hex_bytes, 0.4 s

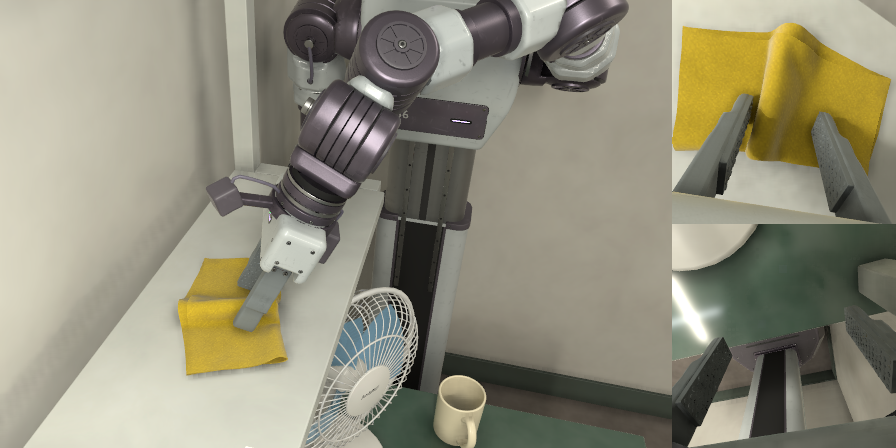R -12 841 804, 0 100 0, -97 0 23, 104. L -80 450 501, -44 90 -3, -6 0 100, 53. Camera 919, 2 57 82, 100 -4 0

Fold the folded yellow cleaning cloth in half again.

8008008008008008000007FC80582E8047EE80CAF6
